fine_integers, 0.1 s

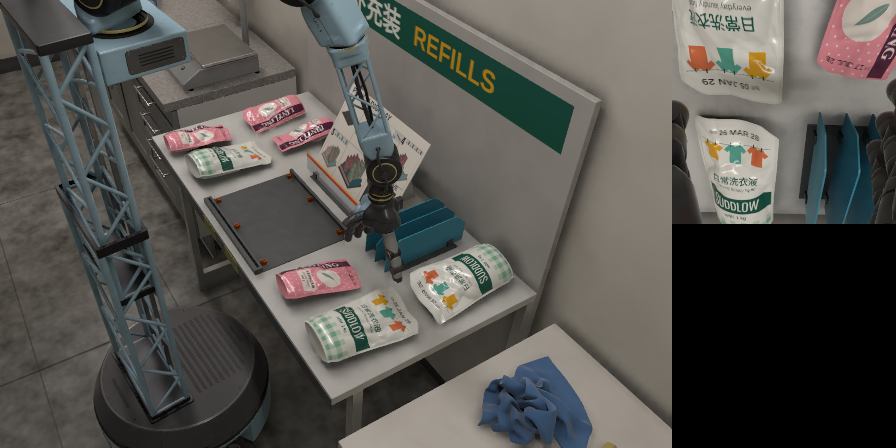R 416 -540 184, 0 0 -100, 10 100 0, 152, tips 0 -92 176, 30 90 178, 0 90 178, -30 90 178. Camera -361 -1431 1301, 44 61 -66, 81 -59 0
41590,-54005,18447,-1562,-31374,-25,15230,0,-9227,17604,3034,9006,17822,0,9006,17822,-3034,9007,17822

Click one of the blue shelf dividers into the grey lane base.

43056,-52888,18270,-1554,-31374,-24,14431,0,-8398,17609,3034,8172,17827,0,8172,17827,-3034,8172,17826
